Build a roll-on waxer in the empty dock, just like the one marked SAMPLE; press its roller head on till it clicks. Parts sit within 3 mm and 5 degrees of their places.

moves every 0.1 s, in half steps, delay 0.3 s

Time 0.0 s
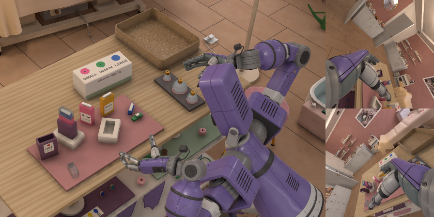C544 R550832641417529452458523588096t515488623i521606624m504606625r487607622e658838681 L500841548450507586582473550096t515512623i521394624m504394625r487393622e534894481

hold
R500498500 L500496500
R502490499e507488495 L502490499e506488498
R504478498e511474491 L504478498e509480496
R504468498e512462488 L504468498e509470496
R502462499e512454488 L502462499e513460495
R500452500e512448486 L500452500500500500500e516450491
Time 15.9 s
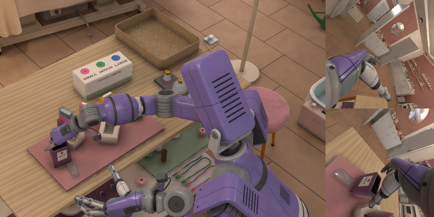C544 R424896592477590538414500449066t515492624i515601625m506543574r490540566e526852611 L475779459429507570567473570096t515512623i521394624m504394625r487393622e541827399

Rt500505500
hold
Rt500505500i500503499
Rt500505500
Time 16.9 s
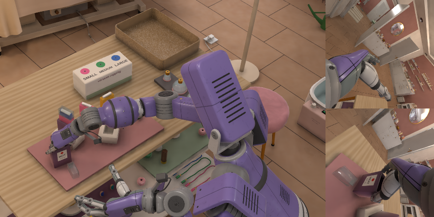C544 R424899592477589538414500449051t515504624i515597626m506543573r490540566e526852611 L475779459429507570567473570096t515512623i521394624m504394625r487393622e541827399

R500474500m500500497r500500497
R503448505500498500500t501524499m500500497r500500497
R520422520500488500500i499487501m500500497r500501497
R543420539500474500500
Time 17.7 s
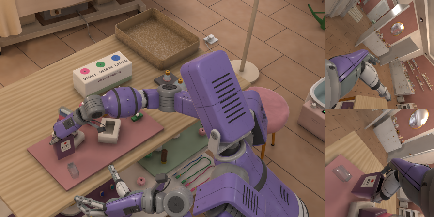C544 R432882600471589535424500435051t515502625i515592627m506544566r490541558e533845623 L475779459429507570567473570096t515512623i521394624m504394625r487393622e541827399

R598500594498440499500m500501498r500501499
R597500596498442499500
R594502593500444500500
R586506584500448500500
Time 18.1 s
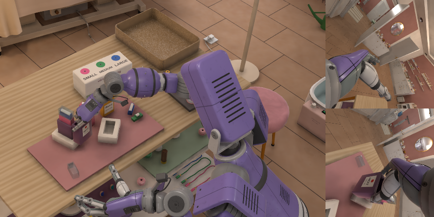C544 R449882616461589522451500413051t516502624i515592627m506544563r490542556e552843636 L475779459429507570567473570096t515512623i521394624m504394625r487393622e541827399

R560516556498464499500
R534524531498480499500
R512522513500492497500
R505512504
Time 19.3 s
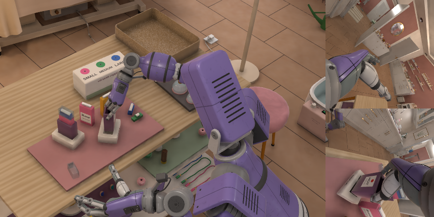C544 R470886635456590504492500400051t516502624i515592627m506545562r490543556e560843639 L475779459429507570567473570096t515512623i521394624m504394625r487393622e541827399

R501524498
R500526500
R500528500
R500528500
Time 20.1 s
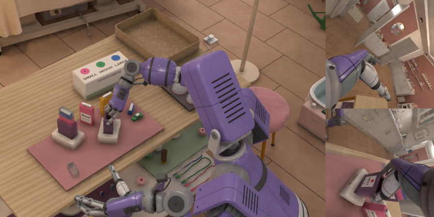C544 R470895635453588504492500400051t515502625i515593627m506545562r490543556e561845639 L475779459429507570567473570096t515512623i521394624m504394625r487393622e541827399

hold
R500502500t501513500i500495501
R500500500t501500500i500501500
R500498500t500499500
R500492500t500498500i500501500
R500472500t500498500i500502499
R495450503502504501500t500504501i500505499m500499512r500498510
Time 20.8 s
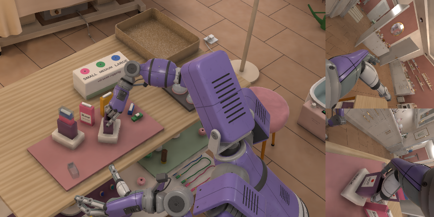C544 R470895635453588504491500400053t515502624i515594627m506545562r490543556e561845639 L475779459429507570567473570096t515512623i521394624m504394625r487393622e541827399

R467444520502514507500t500513501i500496501m500499510r500498508
R433450538501526511500t500515500i500494501m500500504r500499503
R410466550503534515500t500497499i500505498m500500503r500500503
R407480550506538518500t500497499i500504497m500500503
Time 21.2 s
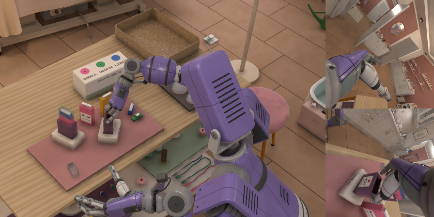C544 R469888636453588506489501401052t515502625i515595627m506543569r490541561e560843639 L475778459429507570567473570096t515512623i521394624m504394625r487393622e541827399

R431498538505532515500t500502500i500501498
R458508525504522511500t500504500i500496498
R480510512503512505500t500504500i500492499
R490506505503506503500t500503500i500489500
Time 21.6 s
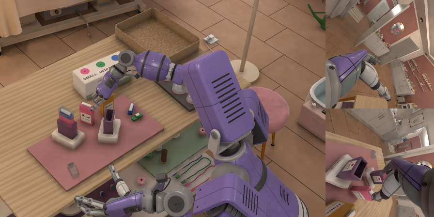C544 R451882646447582519466500406047t515507624i515593627m506543574r490540565e550843635 L475779459429507570567473570096t515512623i521394624m504394625r487393622e541827399

Rt500503500i500495500
Ri500495500
Rt500505500i500493500m500500499
Rt500499500i500498500m501500500
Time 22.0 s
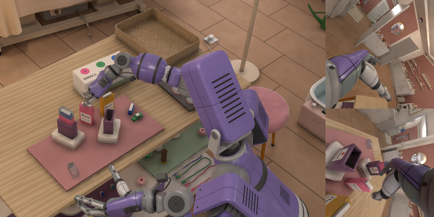C544 R447883648446580525459500409036t515512625i515583625m506543574r490541566e549844634 L475779459429507570567473570096t515512623i521394624m504394625r487393622e541827399

R499504502t500502500i500497500m501500500
R492520503i499500500m500500501
R486538504i500497500m499500500
R486550504t500502500i500497500e477510483
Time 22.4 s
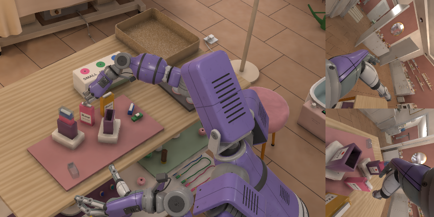C544 R447883648445580525459501409031t515514625i515578625m507543574r490541566e549844634 L475779459429507570567473570096t515512623i521394624m504394625r487393622e541827399

R492554503t500509499i501491499m500500498r500500498
R496546502t500505500i500496500m501500500r500499500
R499536502t500504500i500496500m500500501r500500501
R500522500t500503500i500496500
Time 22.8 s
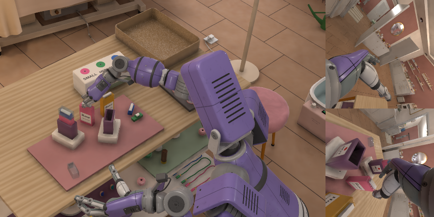C544 R445891649446580525459500409027t515517625i515575625m506543574r490541566e544846631 L475779459429507570567473570096t515512623i521394624m504394625r487393622e541827399

Rt500504500
Rt500504500i500496500
Rt500504500i500496500
Rt500504500i500496500
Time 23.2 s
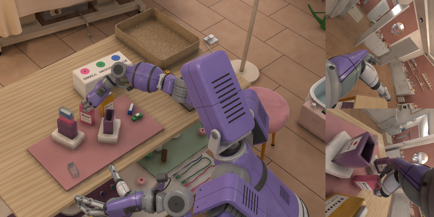C544 R445898649445580525459500409017t515524624i516568625m506543574r490540566e543848629 L475779459429507570567473570096t515512623i521394624m504394625r487393622e541827399

Rt500504500i500496500
Rt499500500i500498500
Rt500507498i500493498m500500499r500500499
Rt501516495i502485495m500500497r500500497
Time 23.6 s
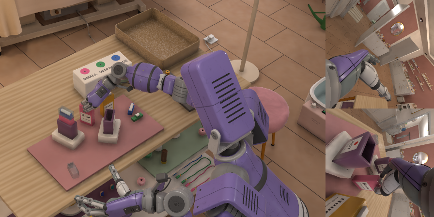C544 R445897649445580525459500409011t515528625i516565626m506543574r490541566e543848629 L475779459429507570567473570096t515512623i521394624m504394625r487393622e541827399

Rt502522493i503480493
R500496500t502520493m500500497r500500497
R500476500t502521494i503480493m500500497r500500497
R500450500m500500497
R501420498m500500497r500500497
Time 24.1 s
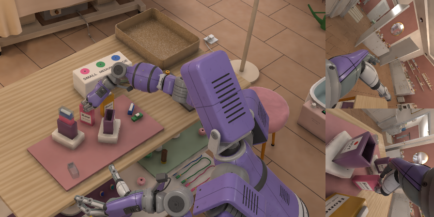C544 R445898649445580525459500409008t515530624i515563625m506543572r490541564e543848629 L475779459429507570567473570096t515512623i521394624m504394625r487393622e541827399

R503396497499504502500
R512380492499516502500t502520493m500500497r500501497
R521386484500532500500e559452542
R531414476501548498500m500500497r500501498
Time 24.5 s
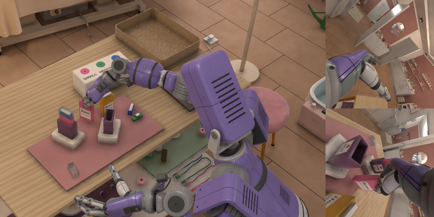C544 R445886649445580525459500409008t515530624i515563625m506544568r490541560e546843633 L475779459429507570567473570096t515512623i521394624m504394625r487393622e541827399

R539438470498560499500
R542470463497566500500i504479492m500501498r500501498e550490519
R544486461499570502500e532502509
R542498463499572502500
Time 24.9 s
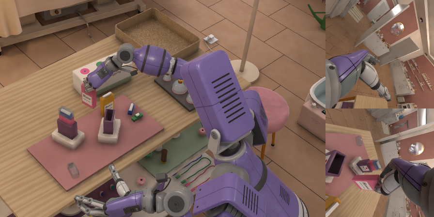C544 R451864646457580542432502427008t515530624i515563625m506544564r490542557e559835641 L475779459429507570567473570096t515512623i521394624m504394625r487393622e541827399

R541496467499574502500
R540498468499572502500
R537500472502566501500
R528512479500550500500
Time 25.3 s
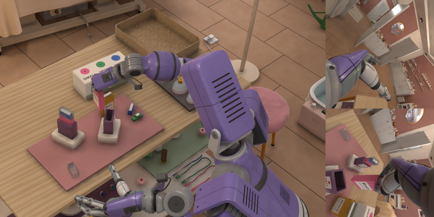C544 R461863639481580557405500468009t515530624i517563625m506545563r490543556e562836642 L475779459429507570567473570096t515512623i521394624m504394625r487393622e540827399

R516522487500530500500
R508522494500514497500
R504512498
R501504498
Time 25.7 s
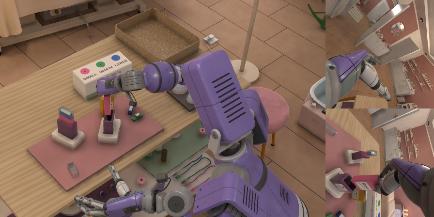C544 R468864635500580560400499502009t515530624i517563625m506545563r490543556e557839639 L475779459429507570567473570096t515512623i521394624m504394625r487393622e541827399

hold
hold
hold
R500508500503504503500
